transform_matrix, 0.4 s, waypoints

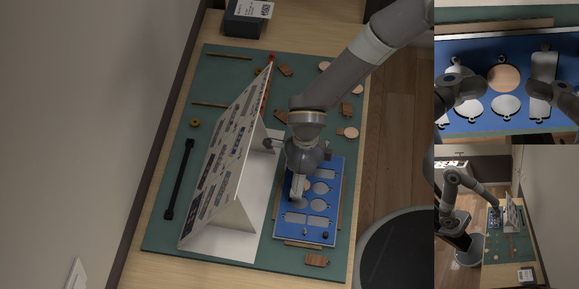R 423 248 40, -1 -3 -100, 18 -98 3, 39, tips 0 -32 157, 30 126 156, 0 30 160, -30 126 156. Base. Camera 86 1221 1487, 32 -53 -78, -88 -47 -4
matrix: 0.984 0.175 -0.009 0.423 0.175 -0.984 -0.029 0.248 -0.014 0.027 -1.000 0.040; gripper: 0.039; thumb: 0.000 -0.032 0.157; index: 0.030 0.126 0.156; middle: 0.000 0.030 0.160; ring: -0.030 0.126 0.156
base: 0.000 0.000 0.000

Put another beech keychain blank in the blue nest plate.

matrix: 0.995 0.102 -0.009 0.463 0.101 -0.994 -0.032 0.098 -0.013 0.031 -0.999 0.075; gripper: 0.043; thumb: 0.000 -0.035 0.157; index: 0.030 0.125 0.157; middle: 0.000 0.033 0.161; ring: -0.030 0.125 0.156
